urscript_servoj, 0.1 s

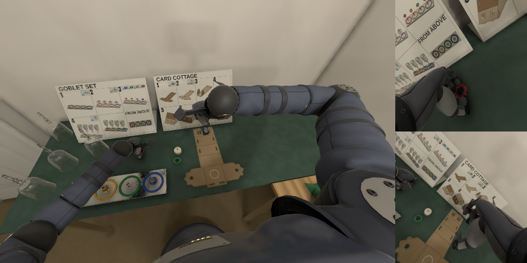R joints 75 52 -77 134 47 -90 78, 459 -159 255, 0 0 -100, 100 0 0, 29, tips 16 17 107, 16 77 107, 6 44 74, -10 40 66, -21 39 60. L joints 38 24 -59 80 17 -58 49, 602 119 -3, 0 0 -100, -100 7 0, 20, tips 17 -22 107, 17 -71 108, 6 -44 68, -10 -40 60, -21 -39 54. Torso joints 748. Base. Head -20 51. Camera 121 -26 673, 59 -21 -78, -34 -94 0
servoj([1.3041, 0.9099, -1.3485, 2.3347, 0.8213, -1.5670, 1.3623]) # right
rq_move(179) # right
set_thumb([0.016, 0.017, 0.107]) # right
set_index([0.016, 0.077, 0.107]) # right
set_middle([0.006, 0.044, 0.074]) # right
set_ring([-0.010, 0.040, 0.066]) # right
set_little([-0.021, 0.039, 0.060]) # right
servoj([0.6641, 0.4274, -1.0257, 1.3948, 0.3019, -1.0130, 0.8547]) # left
rq_move(202) # left
set_thumb([0.017, -0.022, 0.107]) # left
set_index([0.017, -0.071, 0.108]) # left
set_middle([0.006, -0.044, 0.068]) # left
set_ring([-0.010, -0.040, 0.060]) # left
set_little([-0.021, -0.039, 0.054]) # left
set_torso([0.748])
set_base([0.000, 0.000, 0.0000])
set_head([-0.3505, 0.8968])

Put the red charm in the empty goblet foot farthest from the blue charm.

set_thumb([0.016, 0.017, 0.106]) # right
servoj([0.6680, 0.4372, -1.0204, 1.4208, 0.3097, -1.0338, 0.8525]) # left
rq_move(241) # left
set_thumb([0.016, -0.025, 0.106]) # left
set_index([0.017, -0.067, 0.106]) # left
set_middle([0.006, -0.044, 0.065]) # left
set_ring([-0.010, -0.040, 0.059]) # left
set_little([-0.021, -0.040, 0.053]) # left
set_base([0.000, 0.000, -0.0005])
